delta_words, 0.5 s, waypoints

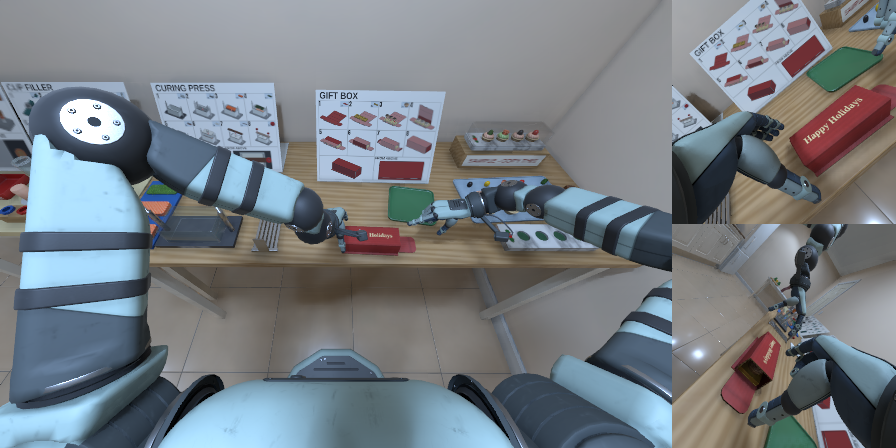R 245 508 348, -38 93 2, -92 -38 6, 60, tips 12 -10 103, 13 89 104, 5 36 63, -9 34 55. L 20 506 331, 26 97 -2, -6 0 -100, 81, tips 13 11 103, 18 -89 104, 3 -90 106, -11 -90 102. Base. Head 0 54. Camera 606, 0 81 58, 100 0 0

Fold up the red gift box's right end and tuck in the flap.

R near 1 close 1t500500500i500500500m500500500r500500500 L right 60 down 38 away 22 tipright 3 close 1t500500499i500500500m500500500r500500499
